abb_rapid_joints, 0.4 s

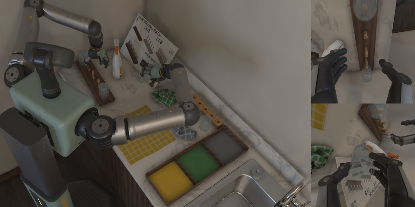R joints 99 46 -102 94 -39 27 48, 622 -73 1124, 13 73 -67, -28 68 68, 52, tips 0 -38 145, 23 22 147, 0 32 147, -23 22 146. L joints 124 32 -124 110 -74 14 128, 527 224 1097, 9 15 -98, -84 54 1, 80, tips 0 50 145, 23 -47 147, 0 -48 147, -23 -48 147. Torso joints 815. Base. Camera -400 -730 2320, 56 32 -76, 57 -82 8
T_ROB_R: MoveAbsJ [99.0,45.6,-102.2,93.9,-38.8,27.1,48.1], vmax, fine, tool0;
T_ROB_R: g_MoveTo 51.5;
T_ROB_R: Set_thumb [0.0,-37.5,144.9];
T_ROB_R: Set_index [23.0,22.5,146.8];
T_ROB_R: Set_middle [0.0,31.7,146.7];
T_ROB_R: Set_ring [-23.0,22.3,146.5];
T_ROB_L: MoveAbsJ [124.2,32.4,-123.7,109.9,-74.2,14.1,128.3], vmax, fine, tool0;
T_ROB_L: g_MoveTo 80.2;
T_ROB_L: Set_thumb [0.0,49.6,145.1];
T_ROB_L: Set_index [23.0,-47.2,147.0];
T_ROB_L: Set_middle [0.0,-48.3,146.6];
T_ROB_L: Set_ring [-23.0,-47.9,146.6];
Set_torso [815.0];
Set_base [0.0,0.0,0.0];

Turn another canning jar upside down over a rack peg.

T_ROB_R: MoveAbsJ [89.3,57.1,-97.5,97.9,-26.3,35.1,49.3], vmax, fine, tool0;
T_ROB_R: g_MoveTo 36.7;
T_ROB_R: Set_thumb [0.0,-24.1,142.8];
T_ROB_R: Set_index [23.0,15.3,144.9];
T_ROB_R: Set_middle [0.0,25.6,145.8];
T_ROB_R: Set_ring [-23.0,15.4,144.6];
T_ROB_L: MoveAbsJ [123.1,29.2,-117.5,112.1,-69.3,15.0,135.4], vmax, fine, tool0;
T_ROB_L: g_MoveTo 80.3;
T_ROB_L: Set_thumb [0.0,49.3,145.0];
T_ROB_L: Set_index [23.0,-47.6,147.0];
T_ROB_L: Set_middle [0.0,-48.5,146.6];
T_ROB_L: Set_ring [-23.0,-47.6,146.9];
